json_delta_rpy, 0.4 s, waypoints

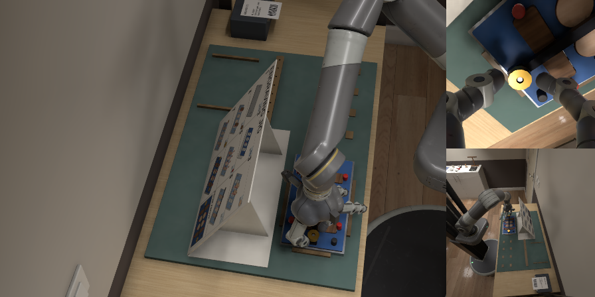R 308 382 67, -1 -2 -100, -40 -92 3, 35, tips 0 -30 176, 30 124 157, 0 28 178, -30 125 157. Base. Camera 36 1221 1487, 32 -53 -78, -88 -47 -4

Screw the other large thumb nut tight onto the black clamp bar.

{"arm": {"position": {"x": -0.3, "y": 0.4, "z": 0.2}, "rotation": {"roll": 0.0, "pitch": 0.0, "yaw": -7.4}, "grip": 0.16, "thumb": {"thumb_x": 0.0, "thumb_y": 5.0, "thumb_z": 0.0}, "index": {"index_x": 0.0, "index_y": 0.7, "index_z": 0.3}, "middle": {"middle_x": 0.0, "middle_y": -5.0, "middle_z": 0.0}, "ring": {"ring_x": 0.0, "ring_y": -1.3, "ring_z": 1.2}}, "base": {"forward": 0.2, "left": 0.1, "turn_left": 0.0}}
